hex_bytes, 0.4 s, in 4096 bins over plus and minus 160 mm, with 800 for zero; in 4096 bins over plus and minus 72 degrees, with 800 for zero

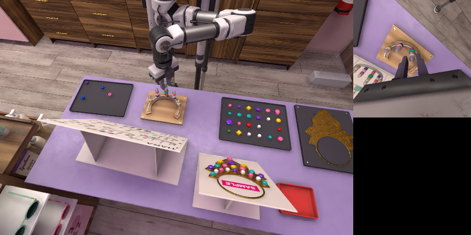R -56 607 506, 0 100 0, 77 0 64, 22. Base. Camera 714, -1 87 49, 100 1 0

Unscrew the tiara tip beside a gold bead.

800800800802803D16CC5800800800
